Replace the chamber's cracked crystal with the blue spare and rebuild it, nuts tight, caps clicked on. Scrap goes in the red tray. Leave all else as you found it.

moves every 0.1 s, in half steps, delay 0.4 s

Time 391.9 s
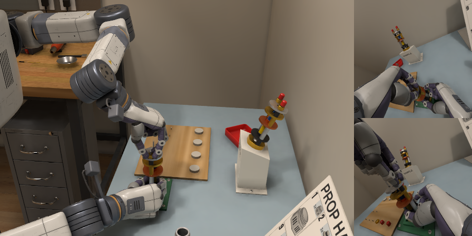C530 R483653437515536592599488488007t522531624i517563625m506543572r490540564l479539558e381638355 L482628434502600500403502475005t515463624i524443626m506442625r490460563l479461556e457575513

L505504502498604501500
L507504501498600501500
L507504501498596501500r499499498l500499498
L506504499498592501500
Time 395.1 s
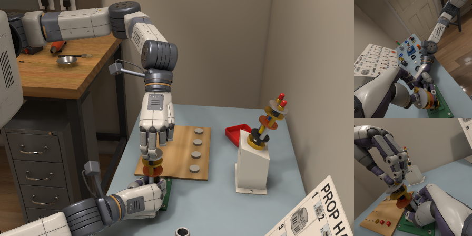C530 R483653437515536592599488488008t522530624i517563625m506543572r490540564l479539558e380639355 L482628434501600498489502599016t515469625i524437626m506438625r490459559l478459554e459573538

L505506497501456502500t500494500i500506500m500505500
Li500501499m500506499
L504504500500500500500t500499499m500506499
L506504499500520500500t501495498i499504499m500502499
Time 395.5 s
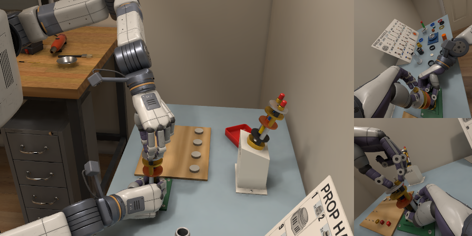C530 R483653437515536592599488488008t522531624i517563625m506543572r490540564l479539558e380639355 L482628434501600498442502581012t515467625i524440626m506439626r490460565l479461558e457563535

L506504499500540500500t501489497i499507499m499503498r500500498l500499499
L504504500501556502500t501486496i498508498m499504497r500500497l501500497
L504504500501570502500t501486496m500505498l501499497
L506504499500576500500t501485495i498509497m500505498r500500497e514580511
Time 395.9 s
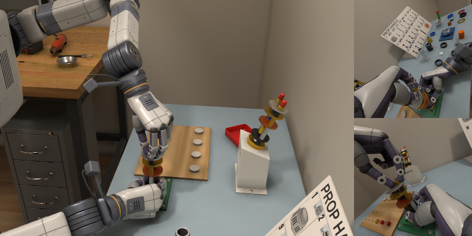C530 R483653437515536592599488488008t522530624i517563625m506543572r490540564l479539558e380639355 L482628434502600498433502575008t515465625i524442625m507443626r490459566l479461559e457563535

L506504499500582500500i498510496m500505497r500500497l501499498e513598495
L506504499500586500500t499484494m500506497l500500498
L506504499500594500500t498484494i498511496r500500497l500500498
L505504497500598500500m500505498l500500498
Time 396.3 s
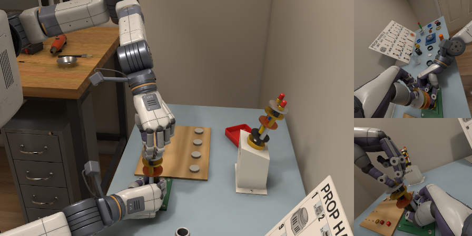C530 R483653437515536592599488488008t522530624i517563625m506543572r490540564l479539558e380639355 L482628434500600499467501594005t516463625i524443626m506444625r490459564l479461556e459573538

L505504497500604500500r500500497l500499498
L505504497500598500500e488496392
L505504497500586500500r499499497l500499498e483478392
L504504498502566499500
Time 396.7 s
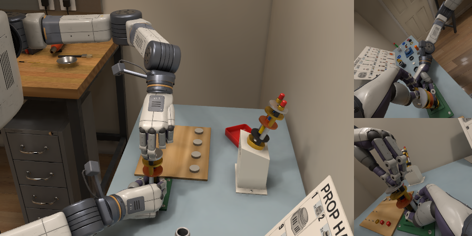C530 R483653437515536592599488488008t522530624i517563625m506543572r490540564l479539558e380639355 L482628434500600498526502597005t517463624i524442626m506444625r490459560l479460554e460588530

L504504498502550499500
L506504499502530499500
Lt498484494r500498499l500499500
hold
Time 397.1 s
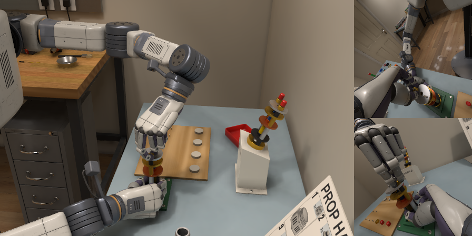C530 R483653437515536592599488488008t522530624i517563625m506543572r490540564l479539558e380639355 L483628434498600498578503563004t516463624i525443626m506444625r490459557l479459552e457587509

L504504500
hold
Lt496484494
Lt497490497i498507498m500503499
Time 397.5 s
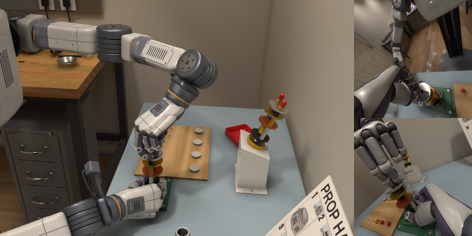C530 R483653437515536592599488488008t522530624i517563625m506543572r490540564l479539558e380639355 L483629434498600499588503548004t517463624i525443626m506444625r490458556l478459551e455586503

L504502500t499498500i500502500m500501500
L504502500500492500500t500502500i500499500m500498500
L504500500500476500500t500503500i500497500m500496500
L504500500500456500500t500505499i500494499m500494499r500501501l500500501e517500570
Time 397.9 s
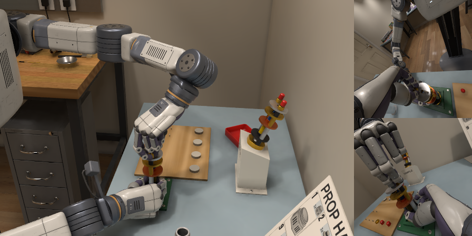C530 R483653437515536592599488488008t522530624i517563625m506543572r490540564l479539558e380639355 L483629434498600499587502548004t517463624i525443626m506444625r490457556l478458551e455586503

L504498500500432500500t499505499i499494499m500494500r500503503l501502503
L503500501500412500500t499503500i499497499m500497500r500502506l501503504e520492615
L503500501498398501500t499501500i499500500r500500505l500501504
L503500501498392501500r500500503l500501502e503450606
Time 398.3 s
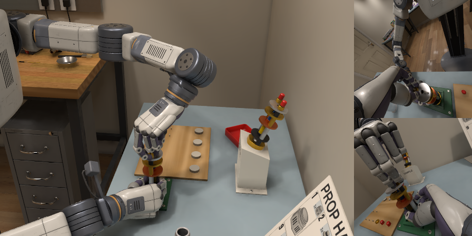C530 R483653437515536592599488488008t522530624i517563625m506543572r490540564l479539558e380639355 L483628434499600499582501557010t517466625i525441626m506441625r490457556l478458551e457586510

L502500499496398502500t499499500r500500502l500500502
L502502499498410501500r500500502
L503504496498418501500r500500502l501500502e485414519
L503504496500420500500r500500502
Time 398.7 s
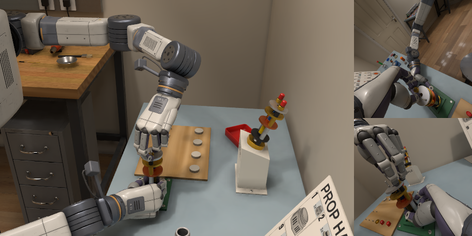C530 R483653437515536592599488488008t522530624i517563625m506543572r490540564l479539558e380639355 L483628434500600499534501594017t516470624i524437626m506437625r490459562l478460556e460582532

L501504497500422500500t500498500i500503500m500502500r500501503l501500502
L501506497498430501500t500495500i500506500m500504500l500500502e482440473
L505504497498442501500i500506500m500504500
L506506499498460501500t500495500i500506499m500504500
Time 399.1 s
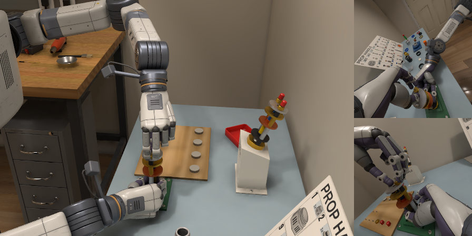C530 R483653437515536592599488488008t522530624i517563625m506543572r490540564l479539558e380639355 L482628434500600498473502596016t515469624i524437626m506437625r490459564l479461558e457565537

Lt500501500i500503500m500504500
L504504500500504500500i499501499m500504500
L506504499501524502500m500502500
L506504499501544502500t500492498i499504499m500501499r500500499l500500499
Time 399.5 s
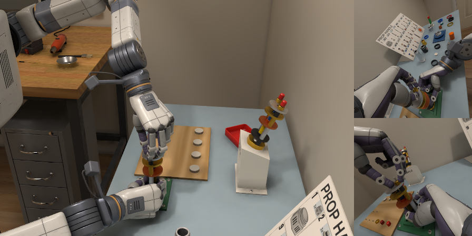C530 R483653437515536592599488488008t522530624i517563625m506543572r490540564l479539558e380639355 L482628434501600498435502576009t515466625i524442626m506441625r490460566l479461560e454556532

L504504500501560502500t501486496i499507498m500504497r500500497l500500497
L504504500500570500500t501486496i499508498l501500497e522584529
L505504497500576500500t500488496r500500497e525622519
L506504499500582500500m500503499r500500497l501499498e520624499
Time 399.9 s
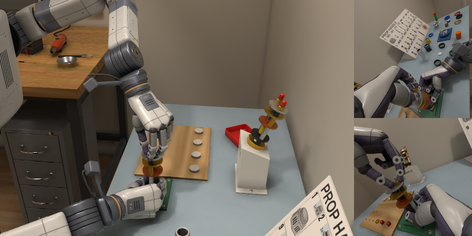C530 R483653437515536592599488488008t522530624i517563625m506543572r490540564l479539558e380639355 L482628434501600498439502580008t515467625i524443625m506444625r490460566l479461560e456559534

L506504499500588500500t499487496i498509497r500500497l501499498
L504504498500594500500t498489497r500500497l500500498
L505504497500598500500t498490497i497510496m500501500r500500497l500500498
L505504497500602500500i497511496l500500498
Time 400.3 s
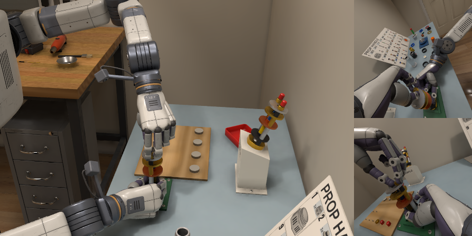C530 R483653437515536592599488488008t522530624i517563625m506543572r490540564l479539558e380639355 L482628434500600498483502599005t517464624i525443626m506445624r490460563l479461557e460579537

L504504498500596500500t496488496i497512495r500499497l500499498e488494392
L504504498500582500500t496487495i497513495m500501499l500499498
L504502500502564499500t496486495m500502499e476476409
L504502500502546499500t496487495m501501499r500499499l500499499
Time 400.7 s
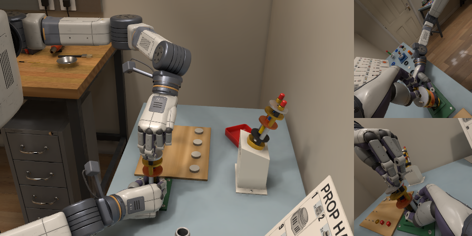C530 R483653437515536592599488488008t522530624i517562625m506543572r490540564l479539558e380639355 L483628434499600498545502589004t518463624i525442626m506447624r490460560l479460554e460589523

L504502500502526499500t496485495m501501500l500499499
Lr499499499
Lr499499499
L504504500m500502499
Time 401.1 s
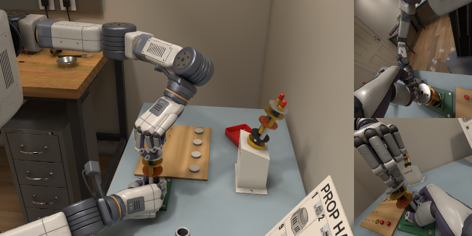C530 R483653437515536592599488488008t522530624i517562625m506543572r490540564l479539558e380639355 L483629434498600499584502554004t518463624i524442626m505446624r490459557l478459552e456585505

hold
hold
Lt497492498i499507498m500501500r500499500
Lt500499500i500501500m501500500r500500499
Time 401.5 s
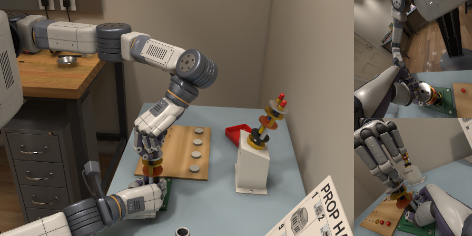C530 R483653437515536592599488488008t522530624i517563625m506543572r490540564l479539558e380639355 L483628434498600499588502548004t517463624i524442626m506445624r490458556l478458551e455585503

Lt500502500i500498500m500498500r500501500
Lt500504500i499496500m500496500r500501500
Lt499508499i500492499m500491500r500501502l500501501
Lt498508499i499493499m500490501r500501506l500502504
Lt497507499i500496499m500491501r500500505l501503504
Lt498502500i499500500m500497501r500500503l501501505
L504500498t499499500i500501500r500500502
L504494500i500501500m500502500r500500502l500500503
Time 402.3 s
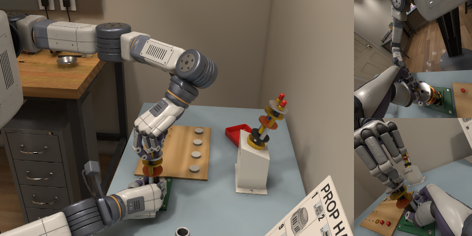C530 R483653437515536592599488488008t522530624i517563625m506543572r490540564l479539558e380639355 L483629434498600499588502548016t517469624i524436626m506439624r490459557l478459551e455585503

L504482500
L504472500r500500502l500500502
L504468500500496500500r500500502
L504474507500488500500r500500502l501500501
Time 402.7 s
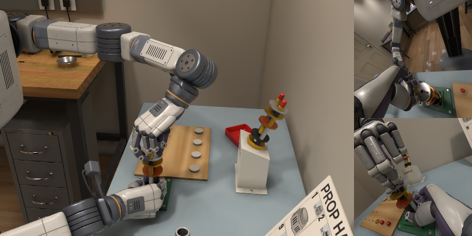C530 R483653437515536592599488488008t522530624i517563625m506543572r490540564l479539558e380639355 L483628434498600499588502548023t515472624i524435625m506434625r490460562l479460557e455585503

L505482518500474500500r500500502
L504490529500460500500e524496600
L501496538500446500500e522496623
L501502547499432503500e515498640
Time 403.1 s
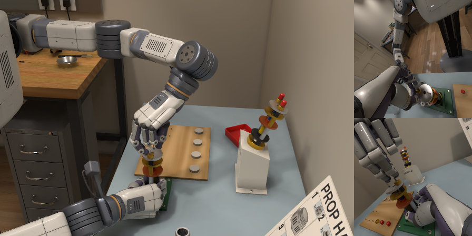C530 R483653437515536592599488488008t522530624i517563625m506543572r490540564l479539558e380639355 L483623434499600499587502549021t515472624i524435625m506435625r490460564l478460559e455583503

L499508552499422503500e505498643
L499516559499414503500e492488648
L495518561498410501500
L496522563498408501500
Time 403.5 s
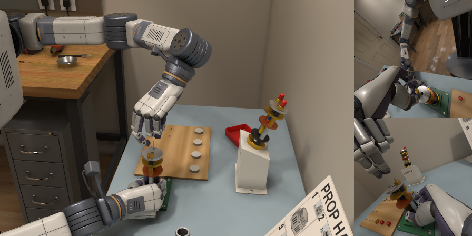C530 R483653437515536592599488488008t522530624i517563625m506543572r490540564l479539558e380639355 L482620440500600499568501573021t515472624i524435625m506435625r490460566l479461559e460581527

L496524558498412501500
L497528555499414503500
L496530554501416502500
L498534553501416502500e475470544
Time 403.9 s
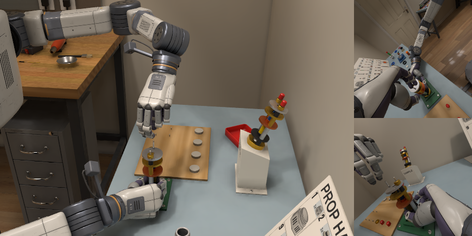C530 R483653437515536592599488488008t522530624i517563625m506543572r490540564l479539558e380639355 L481623452500600498516502599021t515472624i524435625m506435625r490460566l479461559e457577554

L498536553500416500500e484498535
L499544556500414500500e492516524
L500552558500410500500e499520512
L502562557500412500500e506526499
